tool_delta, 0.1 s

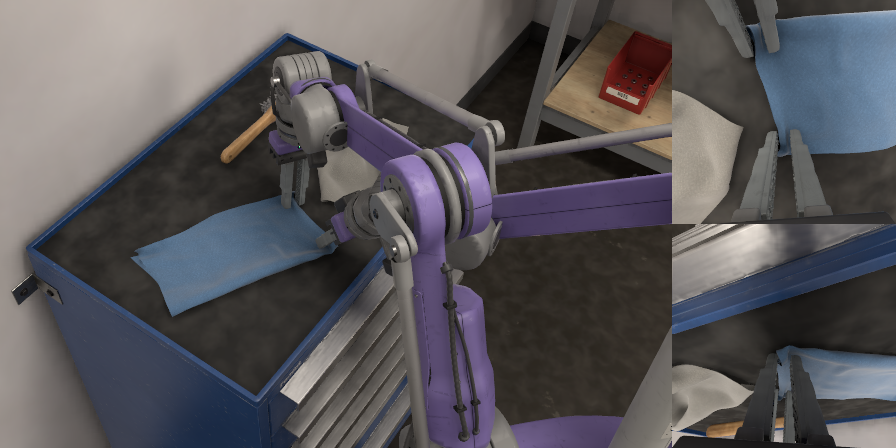R 13 998 804, -35 85 40, -84 -9 -53, 14. L -46 999 890, -7 99 -10, -89 -10 -44, 14. Camera 1974, 2 77 64, 100 -2 0

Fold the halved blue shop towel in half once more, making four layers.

R500508504499501501493 L499509504500500499493
